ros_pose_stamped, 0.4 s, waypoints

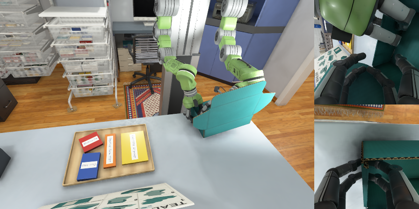R 526 -97 916, 25 31 -92, -9 95 29, 3, tips 18 -14 143, 18 5 139, -18 4 139, -18 -15 144. L 594 -96 997, 16 -73 -66, -14 64 -75, 66, tips 18 73 147, 18 -9 147, -18 -8 147, -18 8 147. Base. Camera 1050 -426 1500, -74 16 -65, 17 98 5
right_pose: {position: {x: 0.5257, y: -0.0972, z: 0.9155}, orientation: {x: -0.026, y: 0.979, z: 0.153, w: 0.130}}
right_gripper: {position: 0.0033}
right_thumb: {thumb_x: 0.0180, thumb_y: -0.0144, thumb_z: 0.1432}
right_index: {index_x: 0.0184, index_y: 0.0049, index_z: 0.1392}
right_middle: {middle_x: -0.0184, middle_y: 0.0040, middle_z: 0.1390}
right_ring: {ring_x: -0.0184, ring_y: -0.0150, ring_z: 0.1436}
left_pose: {position: {x: 0.5945, y: -0.0956, z: 0.9971}, orientation: {x: -0.099, y: 0.906, z: -0.410, w: 0.043}}
left_gripper: {position: 0.0658}
left_thumb: {thumb_x: 0.0182, thumb_y: 0.0726, thumb_z: 0.1467}
left_index: {index_x: 0.0184, index_y: -0.0092, index_z: 0.1469}
left_middle: {middle_x: -0.0184, middle_y: -0.0080, middle_z: 0.1470}
left_ring: {ring_x: -0.0184, ring_y: 0.0080, ring_z: 0.1472}
base: {forward: 0.0000, left: 0.0000, turn_left: 0.000}

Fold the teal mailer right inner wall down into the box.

right_pose: {position: {x: 0.5247, y: -0.0973, z: 0.9148}, orientation: {x: -0.026, y: 0.979, z: 0.154, w: 0.129}}
right_gripper: {position: 0.0002}
right_thumb: {thumb_x: 0.0181, thumb_y: 0.0052, thumb_z: 0.1331}
right_index: {index_x: 0.0184, index_y: -0.0138, index_z: 0.1279}
right_middle: {middle_x: -0.0184, middle_y: -0.0184, middle_z: 0.1248}
right_ring: {ring_x: -0.0184, ring_y: 0.0152, ring_z: 0.1264}
left_pose: {position: {x: 0.5952, y: -0.1027, z: 0.9962}, orientation: {x: -0.102, y: 0.902, z: -0.417, w: 0.048}}
left_gripper: {position: 0.0234}
left_thumb: {thumb_x: 0.0182, thumb_y: 0.0514, thumb_z: 0.1482}
left_index: {index_x: 0.0184, index_y: 0.0046, index_z: 0.1412}
left_middle: {middle_x: -0.0184, middle_y: 0.0049, middle_z: 0.1409}
left_ring: {ring_x: -0.0184, ring_y: -0.0058, ring_z: 0.1410}
base: {forward: -0.0002, left: 0.0002, turn_left: 0.000}
